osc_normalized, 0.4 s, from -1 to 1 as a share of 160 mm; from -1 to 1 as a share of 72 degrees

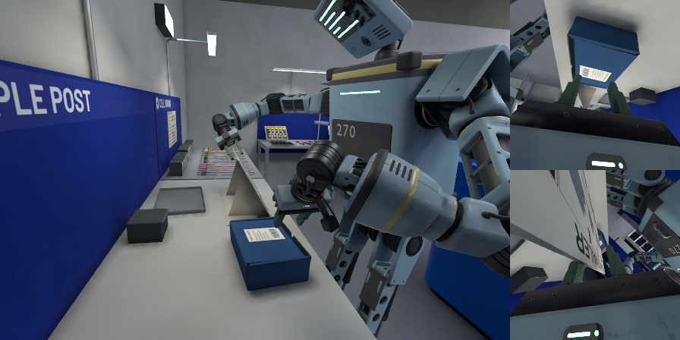R 364 -437 244, -22 75 -62, -86 15 49, 40. L 385 149 191, -4 -57 -82, 100 -6 0, 50. Base. Camera 650 646 460, -32 -91 -25, -95 32 3

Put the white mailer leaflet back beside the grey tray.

[0.080, -0.017, 0.148, 0.000, 0.000, 0.000, 0.28, 0.000, 0.000, 0.000, 0.000, 0.000, 0.000, 0.10, 0.000, 0.000, 0.000]
